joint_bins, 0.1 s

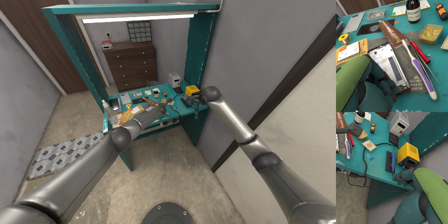R joints 42 28 -34 100 26 -88 34, 614 -177 208, 0 0 -100, 100 2 0, 96, tips 15 -12 123, 21 106 124, 4 106 125, -13 107 122, -28 104 102. L joints 61 -4 -77 26 22 -51 103, 757 46 20, 22 -24 -95, -72 -69 0, 0, tips 21 -44 80, 17 -47 124, 6 -44 74, -10 -40 66, -22 -39 59. Camera 131 -2 693, 70 -2 -72, -3 -100 0

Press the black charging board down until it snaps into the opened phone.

128 128 128 128 128 128 128 255 128 128 128 128 128 128 128 128 128 128 128 128 128 128 128 128 127 128 126 128 129 128 0 128 128 128 128 128 128 128 128 128 128 128 128 128 128 128
